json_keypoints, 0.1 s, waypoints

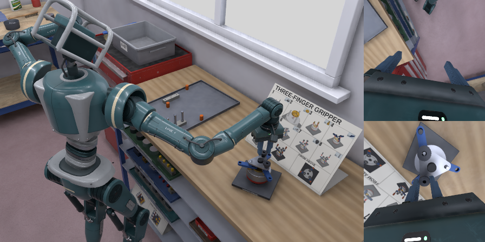R 259 -699 136, 0 0 -100, -64 77 0, 27. L 331 248 273, 0 0 -100, -42 91 0, 110. Base. Camera -763 -862 1023, 71 37 -60, 45 -89 -1
{"right": {"points": [259.3, -699.0, 255.9, 274.2, -717.4, 135.9, 244.1, -681.4, 135.9]}, "left": {"points": [330.2, 248.3, 392.8, 303.2, 307.2, 272.7, 358.1, 189.4, 273.0]}, "base": [0.0, 0.0, 0.000]}

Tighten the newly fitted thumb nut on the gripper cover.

{"right": {"points": [259.5, -699.0, 254.9, 265.6, -716.9, 134.9, 252.6, -681.9, 134.9]}, "left": {"points": [330.1, 248.4, 392.9, 303.2, 307.3, 272.7, 358.0, 189.4, 273.0]}, "base": [0.1, 0.1, 0.000]}
